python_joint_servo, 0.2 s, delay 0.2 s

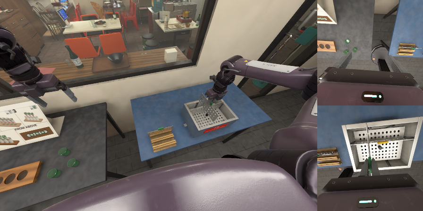R joints 105 67 -126 83 -69 8 -76, 475 -466 276, 0 0 -100, 4 -100 0, 8. L joints 142 41 -145 93 -73 35 128, 514 328 482, 0 0 -100, 0 -100 0, 110. Torso joints 896. Base. Camera 129 -20 839, 58 -15 -80, -24 -97 0
right.servo_j([1.830, 1.167, -2.191, 1.451, -1.200, 0.142, -1.327])
right.gripper.move(0.008)
left.servo_j([2.472, 0.721, -2.527, 1.616, -1.276, 0.615, 2.240])
left.gripper.move(0.110)
torso.move(0.896)
base.move(0.000, 0.000, 0.000)

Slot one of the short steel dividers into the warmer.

right.servo_j([1.786, 1.157, -2.197, 1.406, -1.157, 0.147, -1.352])
right.gripper.move(0.000)
left.servo_j([2.473, 0.722, -2.527, 1.617, -1.277, 0.615, 2.240])
